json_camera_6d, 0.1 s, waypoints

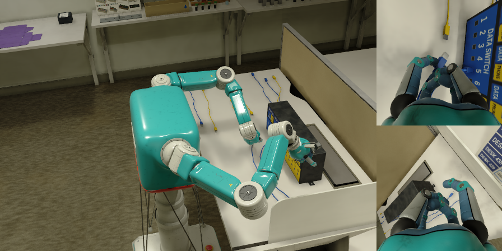R 470 132 1472, 68 52 52, -71 65 27, 0, tips 0 15 98, 19 0 123, 0 -15 77, -18 0 123. L 342 78 2004, 30 28 91, 26 -95 20, 0, tips 0 -16 98, 11 0 121, 0 16 73, -12 0 121. Base. Camera 2014, -7 -81 -58
{"right": {"position": [0.470, 0.132, 1.472], "rotation": [0.204, 0.554, -0.807, -0.706, 0.654, 0.270], "gripper": 0.000, "thumb": [0.000, 0.015, 0.098], "index": [0.019, 0.000, 0.123], "middle": [0.000, -0.015, 0.077], "ring": [-0.018, 0.000, 0.123]}, "left": {"position": [0.342, 0.078, 2.004], "rotation": [-0.920, -0.174, 0.352, 0.257, -0.945, 0.202], "gripper": 0.000, "thumb": [0.000, -0.016, 0.098], "index": [0.011, 0.000, 0.121], "middle": [0.000, 0.016, 0.073], "ring": [-0.012, 0.000, 0.121]}, "base": [0.000, 0.000, 0.000]}

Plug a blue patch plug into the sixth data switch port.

{"right": {"position": [0.470, 0.132, 1.472], "rotation": [0.194, 0.553, -0.810, -0.715, 0.645, 0.270], "gripper": 0.000, "thumb": [0.000, 0.024, 0.085], "index": [0.018, 0.000, 0.123], "middle": [0.000, -0.017, 0.080], "ring": [-0.018, 0.000, 0.123]}, "left": {"position": [0.360, 0.086, 1.992], "rotation": [-0.657, -0.395, 0.642, 0.544, -0.838, 0.042], "gripper": 0.000, "thumb": [0.000, -0.024, 0.085], "index": [-0.002, 0.000, 0.114], "middle": [0.000, 0.017, 0.077], "ring": [0.001, 0.000, 0.114]}, "base": [0.000, 0.000, 0.000]}
